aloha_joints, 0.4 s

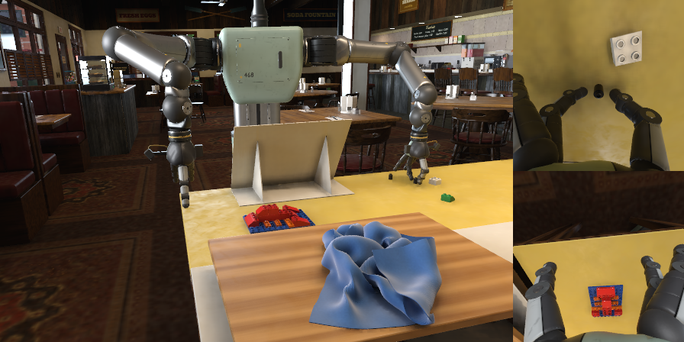R joints 99 44 -116 93 -69 5 -46, 549 -288 123, 0 0 -100, -100 -8 0, 126, tips 0 -76 145, 23 102 129, 0 73 147, -23 102 129. L joints 90 105 -124 109 -58 -10 -84, 246 562 22, 0 0 -100, 100 9 0, 33, tips 0 26 145, 23 -102 129, 0 -24 147, -23 -102 129. Torso joints 748. Base. Camera 1564 -204 450, -96 11 -26, 12 99 -3
[1.575, 1.830, -2.163, 1.905, -1.008, -0.183, -1.460, 0.26, 0.000, 0.026, 0.145, 0.023, -0.102, 0.129, 0.000, -0.024, 0.147, -0.023, -0.102, 0.129, 1.724, 0.765, -2.032, 1.632, -1.209, 0.087, -0.797, 1.00, 0.000, -0.076, 0.145, 0.023, 0.102, 0.129, 0.000, 0.073, 0.147, -0.023, 0.102, 0.129, 0.748, 0.000, 0.000, 0.000]

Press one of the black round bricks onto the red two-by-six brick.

[1.576, 1.829, -2.163, 1.905, -1.008, -0.183, -1.460, 0.16, 0.000, 0.019, 0.145, 0.023, -0.102, 0.129, 0.000, -0.017, 0.147, -0.023, -0.103, 0.130, 1.724, 0.765, -2.033, 1.632, -1.209, 0.087, -0.797, 1.00, 0.000, -0.075, 0.145, 0.023, 0.102, 0.129, 0.000, 0.074, 0.147, -0.023, 0.102, 0.129, 0.748, 0.000, 0.000, 0.000]
